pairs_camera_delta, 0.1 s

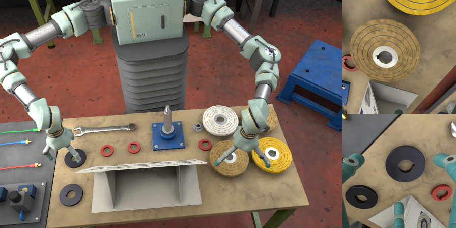R -418 152 1206, -1 59 81, 91 -33 25, 114, tips 0 -65 147, 56 32 147, -56 32 147. L 270 155 1168, -1 59 81, 84 44 -31, 142, tips 0 109 127, 96 -55 129, -95 -55 129. Base. Camera 1936, 0 -59 -80

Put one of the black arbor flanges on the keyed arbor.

R: position x=+0 y=+25 z=+36 rotation rx=-0.2 ry=+1.1 rz=+1.7 grip=+1 thumb thumb_x=+0 thumb_y=+0 thumb_z=+0 index index_x=+1 index_y=+0 index_z=+0 middle middle_x=-1 middle_y=+0 middle_z=+0 | L: position x=+0 y=+0 z=+0 thumb thumb_x=+0 thumb_y=+0 thumb_z=+0 index index_x=+0 index_y=+0 index_z=+0 middle middle_x=+0 middle_y=+0 middle_z=+0
